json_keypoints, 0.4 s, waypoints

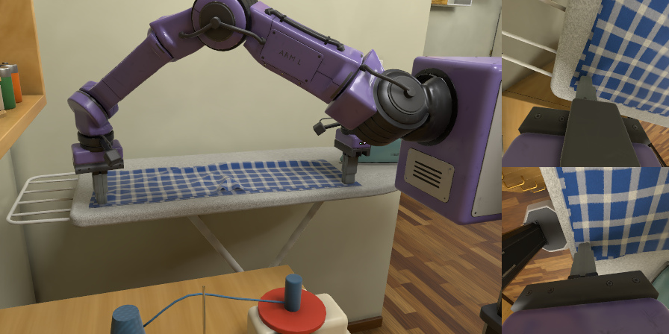R 383 102 895, 0 0 -100, 100 -3 0, 0. L 408 700 896, 14 2 -99, 17 -99 0, 0. Camera -472 647 1256, 90 -30 -32, -30 -95 3
{"right": {"points": [383.4, 102.1, 1015.5, 373.2, 102.2, 895.5, 393.1, 101.6, 895.5]}, "left": {"points": [392.0, 697.8, 1014.9, 410.0, 690.1, 896.0, 406.6, 709.8, 896.0]}}

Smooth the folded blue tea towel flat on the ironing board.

{"right": {"points": [383.6, 98.7, 1012.2, 373.4, 98.8, 892.2, 393.4, 98.2, 892.2]}, "left": {"points": [392.1, 699.8, 1012.2, 410.3, 692.5, 893.4, 406.7, 712.2, 893.3]}}
